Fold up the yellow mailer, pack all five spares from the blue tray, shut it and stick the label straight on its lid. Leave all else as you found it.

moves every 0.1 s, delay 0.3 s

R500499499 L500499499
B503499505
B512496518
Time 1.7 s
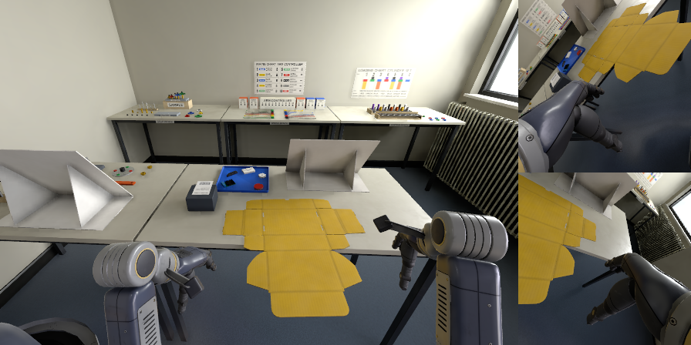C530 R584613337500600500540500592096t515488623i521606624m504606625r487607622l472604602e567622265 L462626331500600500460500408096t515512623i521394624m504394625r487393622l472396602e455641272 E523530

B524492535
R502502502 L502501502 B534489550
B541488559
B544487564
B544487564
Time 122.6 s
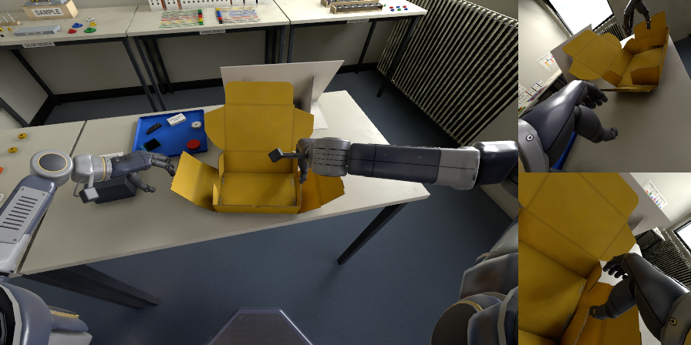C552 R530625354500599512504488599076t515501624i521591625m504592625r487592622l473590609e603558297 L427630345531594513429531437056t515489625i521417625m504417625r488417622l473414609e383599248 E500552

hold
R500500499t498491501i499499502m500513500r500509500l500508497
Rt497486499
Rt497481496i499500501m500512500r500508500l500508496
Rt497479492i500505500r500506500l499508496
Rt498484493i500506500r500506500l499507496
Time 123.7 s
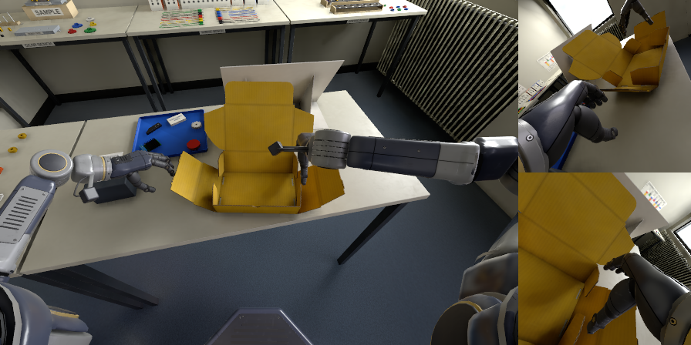C552 R530623357500599512504488599096t511477618i520597627m504606626r487606622l473601604e602558298 L427630345531594513429531437056t515489625i521417625m504417625r488417622l473414609e383599248 E500552

Rt499496497i501510496m500514497
Rt499495497
Ri501509496m500512497
Ri501508496m500507498
Ri501507496
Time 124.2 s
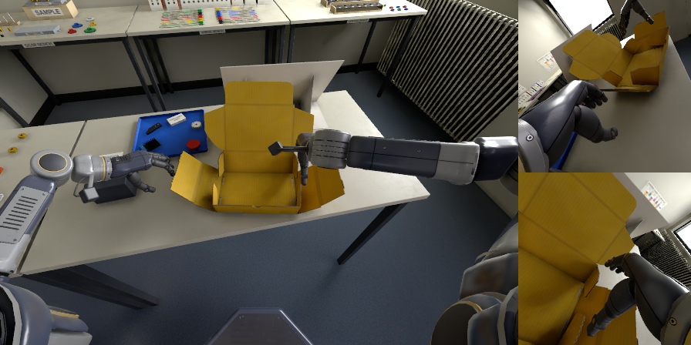C552 R530623357500599512504488599096t511474617i521607624m504609625r487606622l473601604e602558298 L427630345531594513429531437056t515489625i521417625m504417625r488417622l473414609e383599248 E500552

Ri501507496
Rt500499499i501506496
hold
Ri500505497
Ri500505497
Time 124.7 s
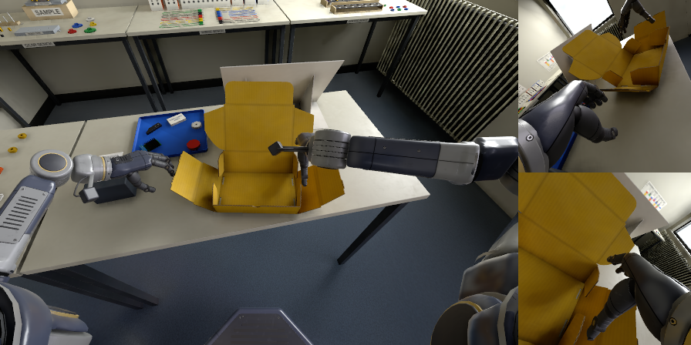C552 R530623357500599512504488599096t510472615i523618619m504623622r487606622l473601604e602558298 L427630345531594513429531437056t515489625i521417625m504417625r488417622l473414609e383599248 E500552

hold
Ri500501499
hold
R499503498496503500500
R497508498493506501500
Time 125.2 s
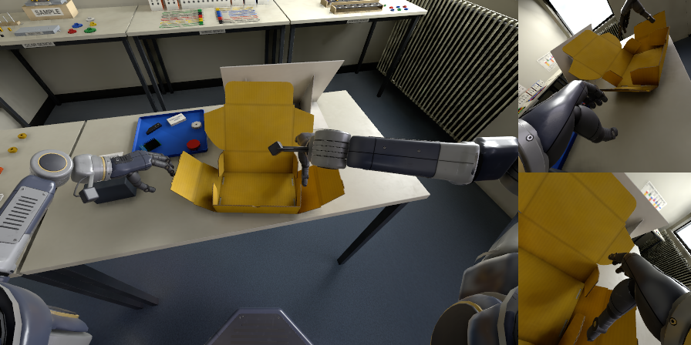C552 R530623357500599512504488599096t510471614i523624615m504623622r487606622l473601604e602558298 L427630345531594513429531437056t515489625i521417625m504417625r488417622l473414609e383599248 E500552

R495509498491507501500e487501511
R496509498491507500500
R497509498491507500500
R497509497492506500500
R499506494494504500500
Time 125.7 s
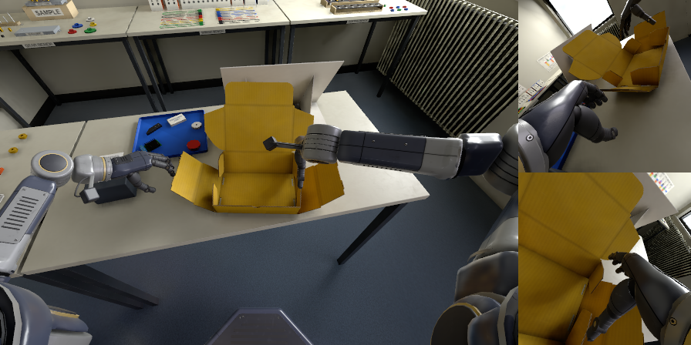C552 R528627356500600501513499599096t510471614i523624615m504623622r487606622l473601604e599559301 L427631345531594513429531437056t515489625i521417625m504417625r488417622l473414609e383600248 E500552

R500505492
R500503490
R501501487
R501501486e504497498
R500501486i500497502
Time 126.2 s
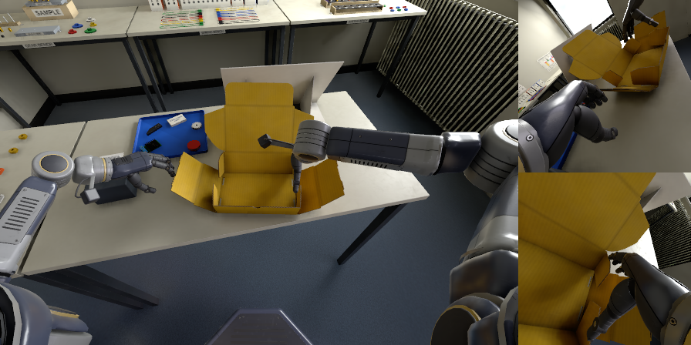C552 R527631353499600490520510597096t510471614i523624615m504623622r487606622l473602604e595561303 L427631344531594513429531437056t515489625i521417625m504417625r488417622l473414609e384600248 E500552

R500501486i500494504
R500502486i500494504
R500504486498500501500i500494504
R500505487i500495503
R501502492i500501499
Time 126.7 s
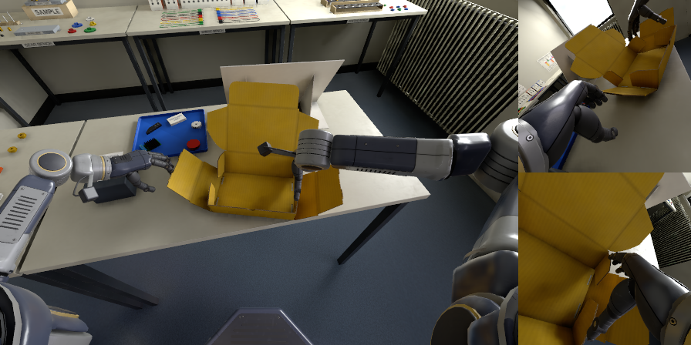C552 R527630346499600491520509598096t510471614i523624615m504623622r487606622l473602604e596560303 L427630345531594513429532437056t515489625i521417625m504417625r488417622l473414609e383599248 E500552

Ri500504497
Ri500506496
Ri500506496
R500498499
R500488499 L498497499
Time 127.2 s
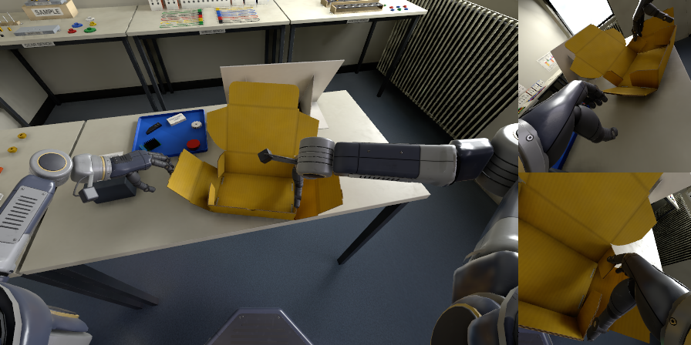C552 R527632342498599489520511597096t510471614i523618619m504623622r487606622l472602604e597561302 L427630345531594513429531437056t515489625i521417625m504417625r488417622l473414609e383599248 E500552

R501477499e501486500 L495495500e500499501
R501473499e501483499 L494493500e497493502
R500475499e500486499 L494494499
R501484499 L496496499
hold
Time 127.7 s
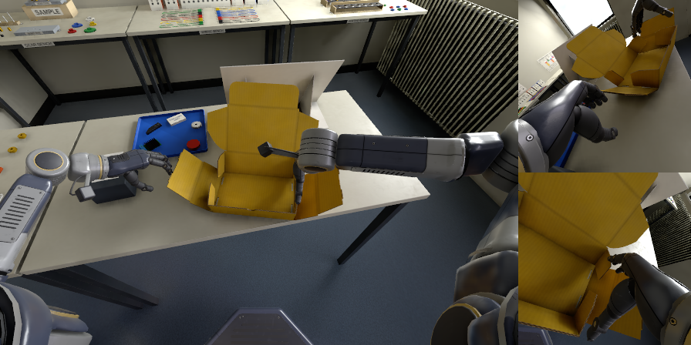C552 R527625342499599489520511597096t510471614i523620617m504623622r487606622l472602603e598558301 L425629345531594513429532437056t515489625i521417625m504417625r488417622l473414609e383599248 E500552

hold
hold
Rt501500500
Rt501501501i501502499m500499500r500499500
Rt503506504i501496502m501495501r500480501l500494503
Rt503512507i501489506m502489503r501447486l502467505
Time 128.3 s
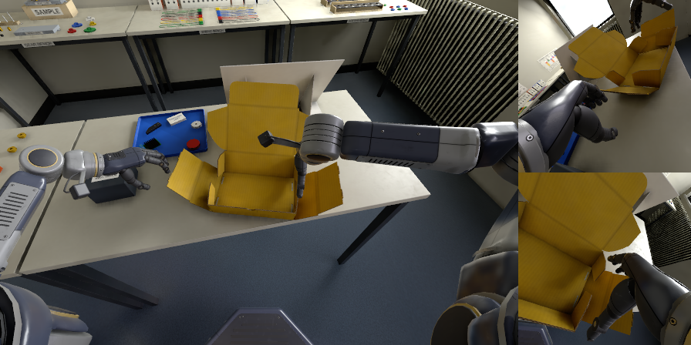C552 R527620342499599489520511597096t510471614i523620617m504623622r487606622l472603603e598554301 L424627345531594513429531437056t515489625i521417625m504417625r488417622l473414609e382597248 E500552

Rt503515507i500486507m502486503r503437457l507440485
Rm502488503r503457446l506446460
Rm501493501r502486459l505471455
Rr500499486l501495472
Rr500500498
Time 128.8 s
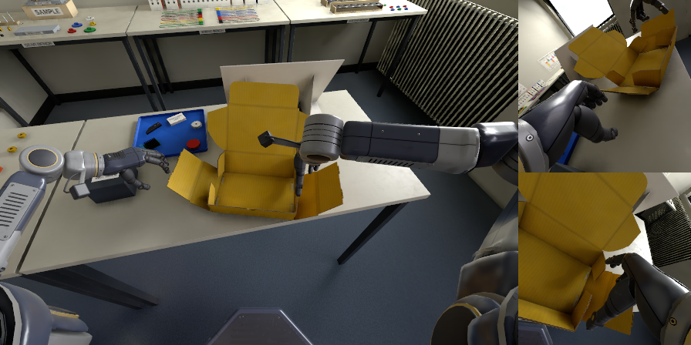C552 R527620342499599489520511597096t514481620i524611622m506613624r488555608l474567608e598554301 L424627345531594513429531437056t515489625i521417625m504417625r488417622l473414609e382597248 E500552

Rr500500498
Rt500503501i500498501m500499500l500500496
R500499501501493499500t500515502i500490501m500491500 L503494499500499502500
R499498505503483497500t500517502i500488501m500488500 L506486500499497503500
R499497507504476497500i500489500m500488500 L507481500498496504500
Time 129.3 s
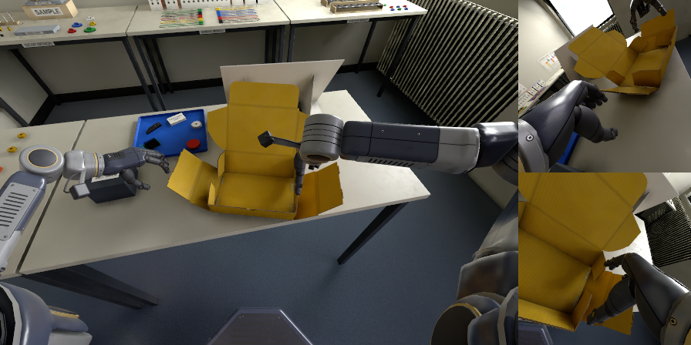C552 R527620342499599489520511597096t515488623i523605625m507606625r490540569l479539563e598554301 L424627345531594513429531437056t515489625i521417625m504417625r488417622l473414609e382597248 E500552

R500496508504474497500t500509499i500490499m500488500e510495491 L508480500498496505500e492481505
R500496508504475497500t500509499i500490499m500488500e509494491 L509480500498496505500e492479506
R500497508505475497500t500512500i500489500m500488500e509496492 L508480500498496505500e492480507
R499498508505475497500t500506500i500494500m500489500e508498492 L508480500498496505500e493481508
R499497507504475497500t500504500i500495500m500495500e507498492 L508480500499496504500e494480509
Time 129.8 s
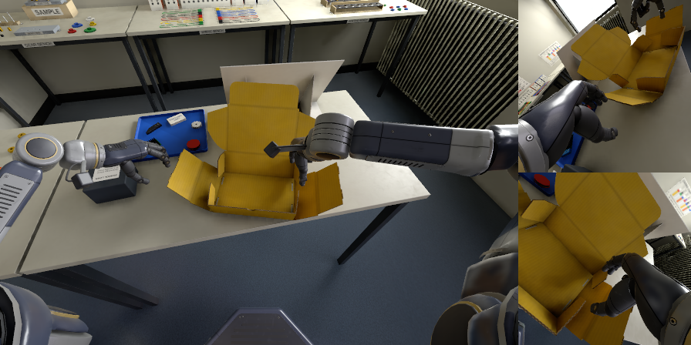C552 R527619345506600495488506599070t515505625i523590626m506592625r490540566l478539560e602553298 L426621345524596512430526433056t515489625i521417625m504417625r488417622l473414609e379591249 E500552

R500497507504475497500t500502500i500496500m500496500e508498492 L510482499499496504500
R501498506504476497500t500503500i500497500r500500499e507499493 L514485497498496504500
R502500504504477498500t501513498i500493499m500493498r500500497l501501498e505500494 L525491494498496504500
R502503501503479499500t501504500i500498500m500498500r500500499l500501500 L538499489499495503500
R503504499502481499500t500498500i501500500m500501500r500500501 L547505485500495502500
